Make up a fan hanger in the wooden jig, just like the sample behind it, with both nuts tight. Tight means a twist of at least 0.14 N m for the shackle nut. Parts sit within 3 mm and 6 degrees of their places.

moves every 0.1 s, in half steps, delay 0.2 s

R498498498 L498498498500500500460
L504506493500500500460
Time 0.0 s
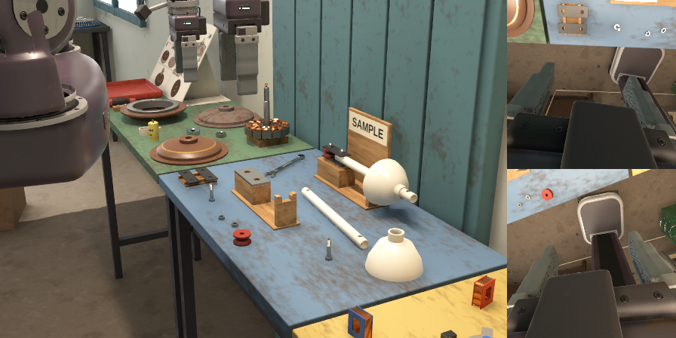C521 R492555480500600500527500404094e462450439 L461573584500600500527500404094e439462544

L509520486500500500460
L518542475500500500485
L527562463
L532574458
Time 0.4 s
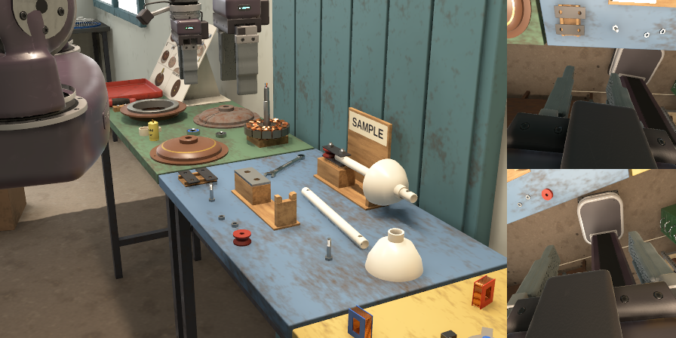C521 R492555480500600500527500404094e462450439 L463576583500600500527500404040e441463545

L534578458
L531582464
L525586471
L519588480
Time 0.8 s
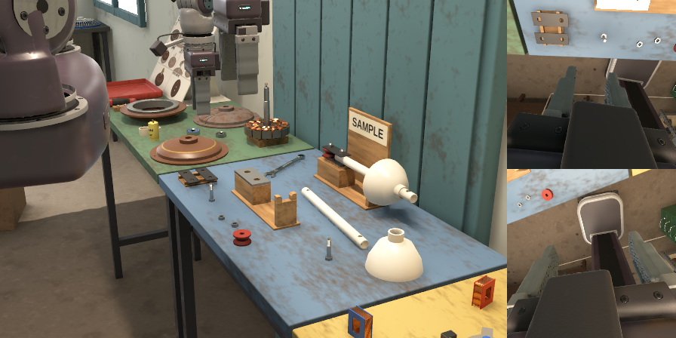C521 R492555480500600500527500404094e462450439 L470592575499600499527500404040e449472547

L514592483
L509580488
L504560493
L501532496
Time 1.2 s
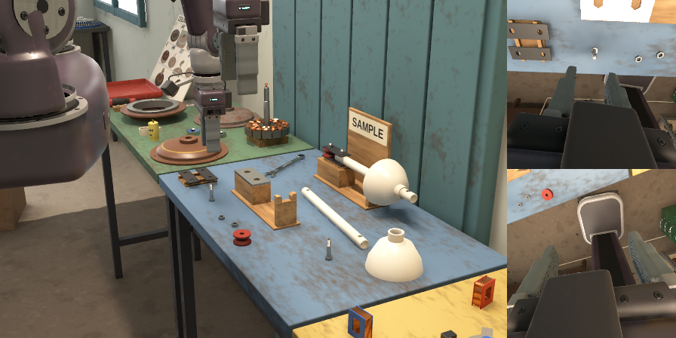C521 R492555480500600500527500404094e462450439 L474612571499600499527499404040e457487550

L499512496502500498500
hold
hold
hold
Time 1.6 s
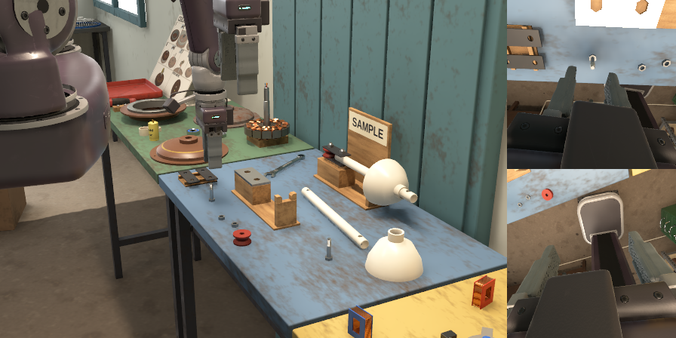C521 R492555480500600500527500404094e462450439 L474618570500600500527500404040e459495552

hold
hold
L498496498
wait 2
L498498498500500500484
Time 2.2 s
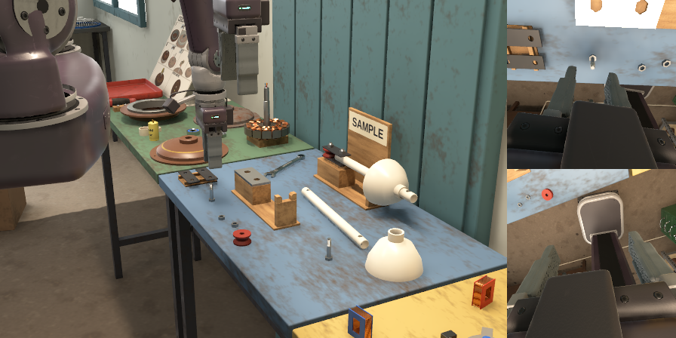C521 R492555480500600500527500404094e462450439 L474618570500600500527500404040e459495552

L499508496
L499520496
L499532494
L499538496
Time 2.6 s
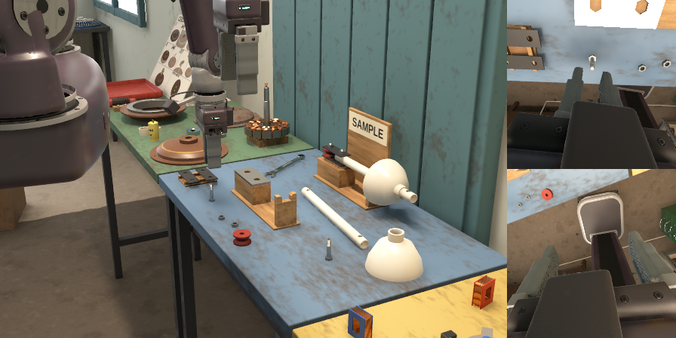C521 R492555480500600500527500404094e462450439 L474619570500600500527500404024e459495552

L499542496
L499542496
L499536496
L497526495
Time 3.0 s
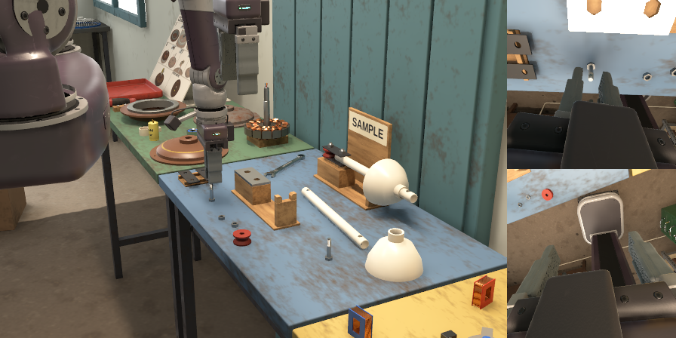C521 R492555480500600500527500404094e462450439 L474628569500600500527500404024e460503553

L497514497
L498502498
hold
hold
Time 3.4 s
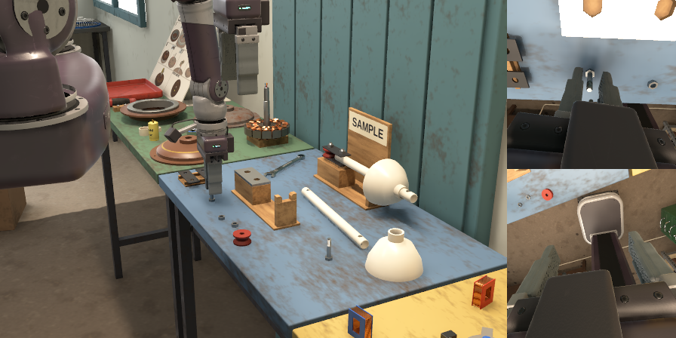C521 R492555480500600500527500404094e462450439 L474633569500600500527500404024e461509553

L498498498500500500476
hold
hold
hold
hold
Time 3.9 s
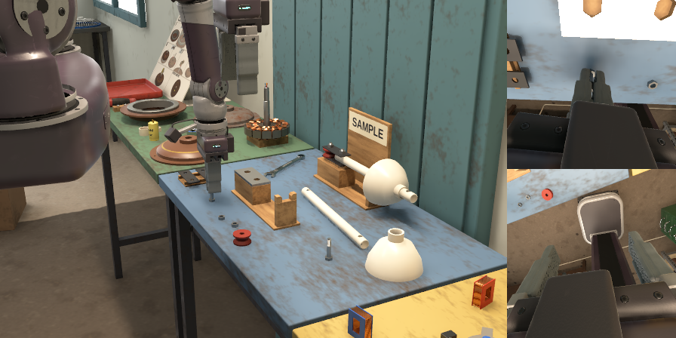C521 R492555480500600500527500404094e462450439 L474633569500600500527500404007e461509553

hold
L498490498
L498478498500502498500
L498462500
L498448500
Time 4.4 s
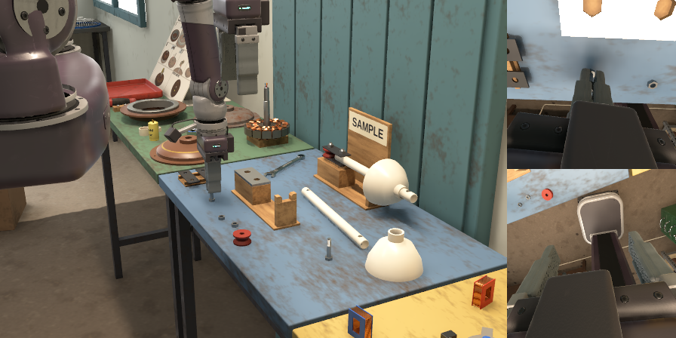C521 R492555480500600500527500404094e462450439 L474633569500600500527500404007e461508553

L500438498
L503436497500502502500
L510436500
L521440507500502500500
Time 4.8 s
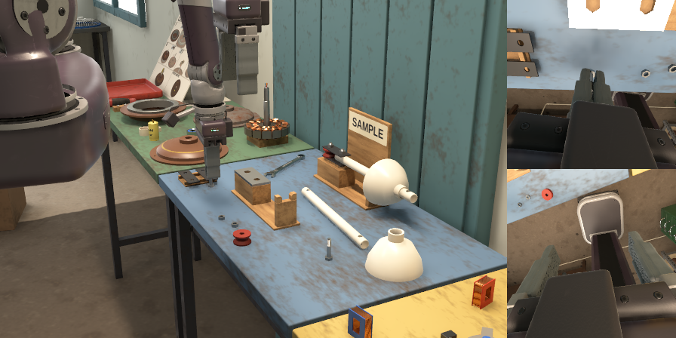C521 R492555480500600500527500404094e462450439 L474623569501600500526500403007e460499552

L536452514500502500500
L547466519
L557480521500502500500
L558488523
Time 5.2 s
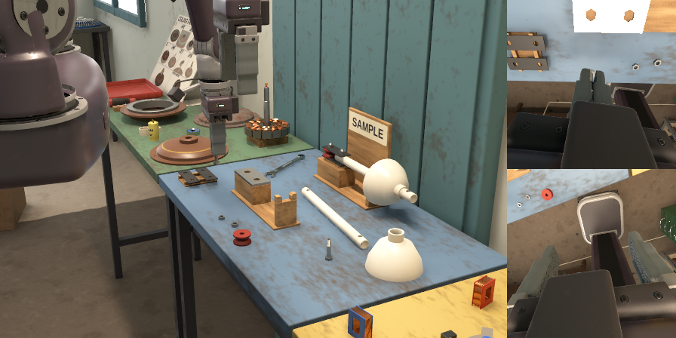C521 R492555480500600500527500404094e462450439 L478612570501600501525500403007e460490549

L552500522
L541510519500502498500
L524516512
L510516502
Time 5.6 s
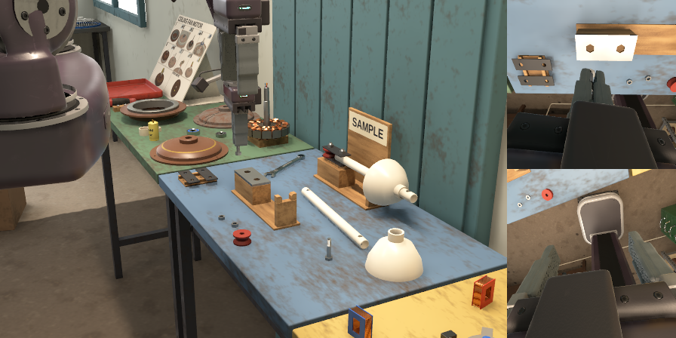C521 R492555480500600500527500404094e462450439 L491609576500600500524500403007e464493549

L500510498
hold
L498498498
hold
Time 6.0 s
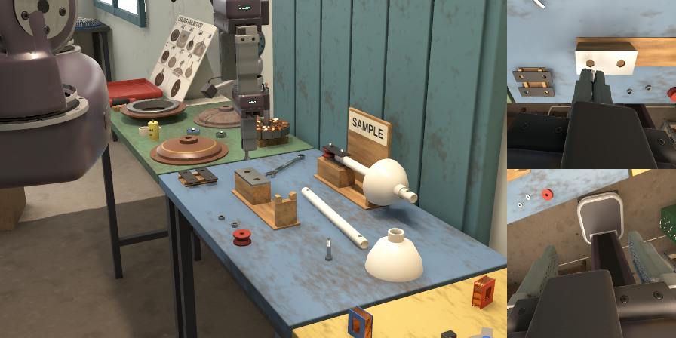C521 R492555480500600500527500404094e462450439 L494613578500600500523500403007e466498549

hold
L498502498500502500500
L498506498
L500510498500502500500
L500510498
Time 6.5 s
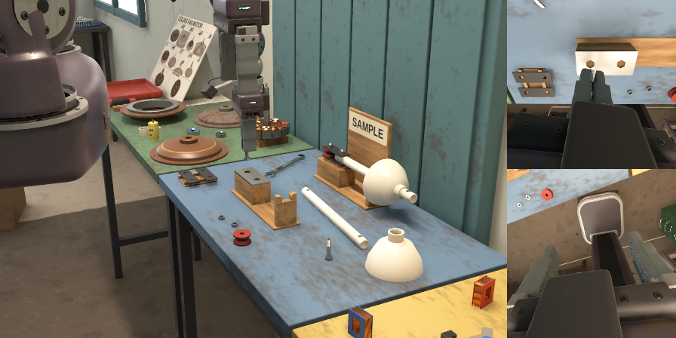C521 R492555480500600500527500404094e462450439 L494613578501600500522500402007e466498549

L498510498500502500500
L498508498502504500500
L498508498
L498508498500502502500
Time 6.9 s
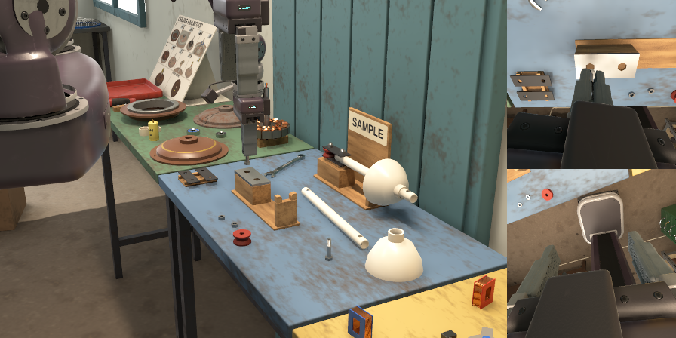C521 R492555480500600500527500404094e462450439 L494615578500600500521500402007e466500550

L498508498
L498506498
L498506498
L498504498
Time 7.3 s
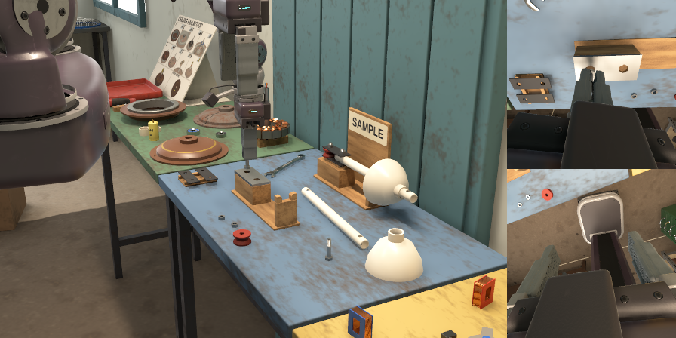C521 R492555480500600500527500404094e462450439 L494618578499600500519500402007e467503550

L498504500
hold
L500500498
L500502498
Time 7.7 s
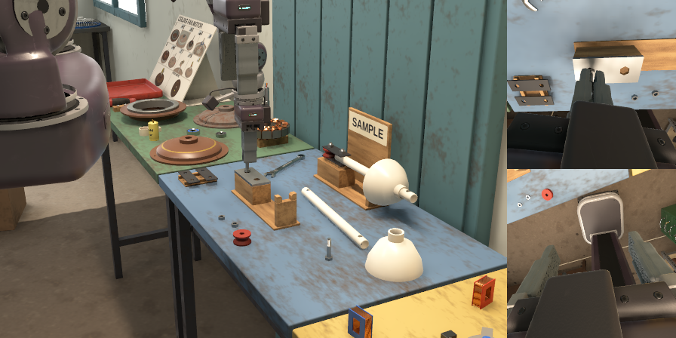C521 R492555480500600500527500404094e462450439 L494620578499600500519500402007e467504550

hold
L498498498
hold
hold
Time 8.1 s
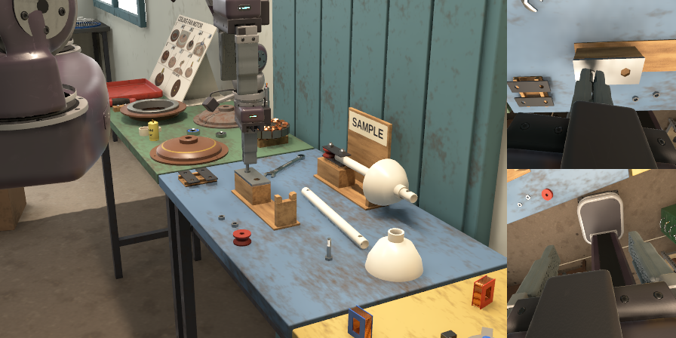C521 R492555480500600500527500404094e462450439 L494620578499600500519500402007e467505550

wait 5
L498500498
L498502498
L498502498
L498502498
L498502498
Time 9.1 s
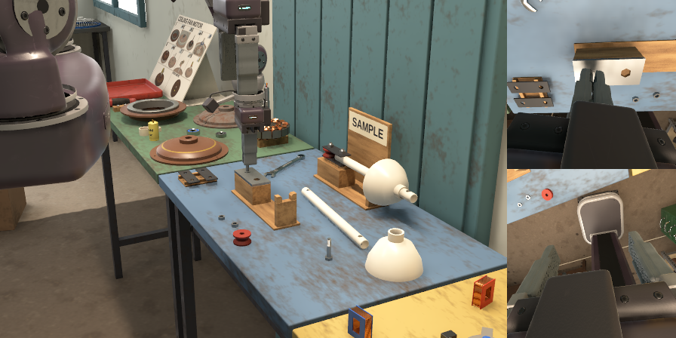C521 R492555480500600500527500404094e462450439 L494621578499600500519500402007e467505550

L498502498
hold
L498504498
hold
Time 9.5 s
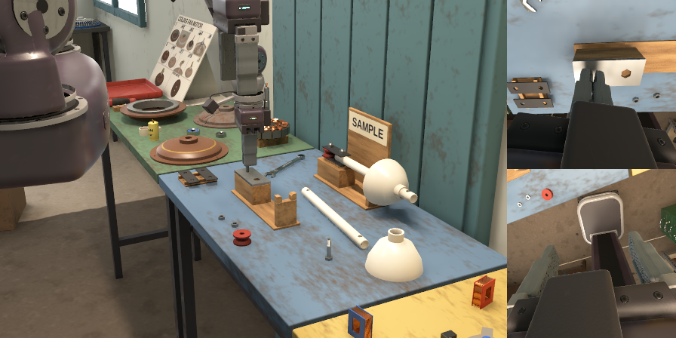C521 R492555480500600500527500404094e462450439 L494621578499600500519500402007e467506550

L498502498
hold
L499502496
L497502497
L496502499
L498502500
L500502500
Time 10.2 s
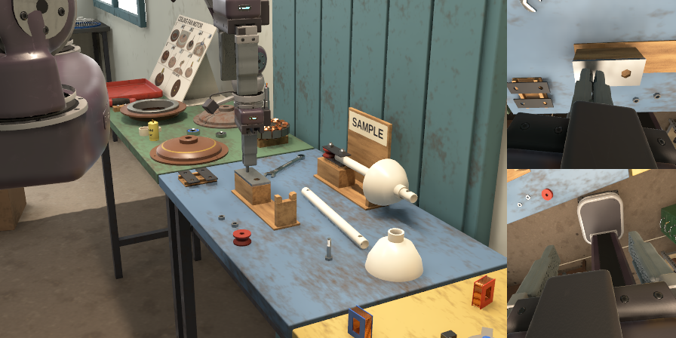C521 R492555480500600500527500404094e462450439 L494621578499600500519500402007e467506550

L500502498
hold
L503502497
hold
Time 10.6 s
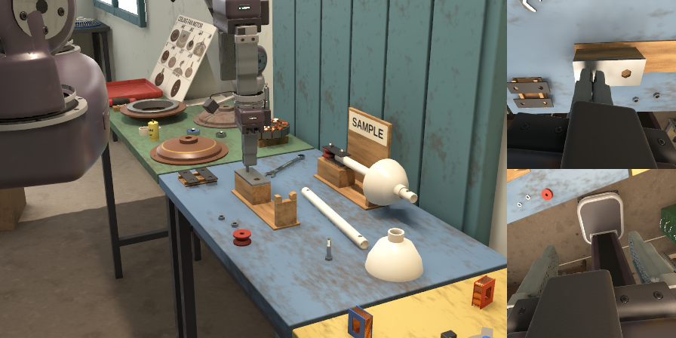C521 R492555480500600500527500404094e462450439 L494621578499600500519500402007e467506550

L501502494
L499500494
hold
L499502494
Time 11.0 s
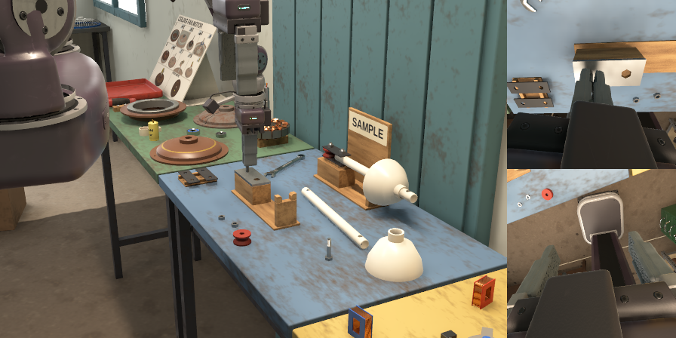C521 R492555480500600500527500404094e462450439 L494621578499600500519501402007e467506550

L497502493
L495502495
hold
L497502497
L495502497
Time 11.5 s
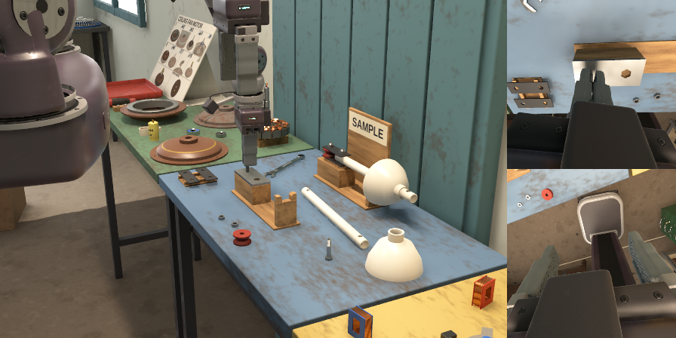C521 R492555480500600500527500404094e462450439 L494621578500600501519501402007e467506550

L496502499
hold
L498504500
L500504500
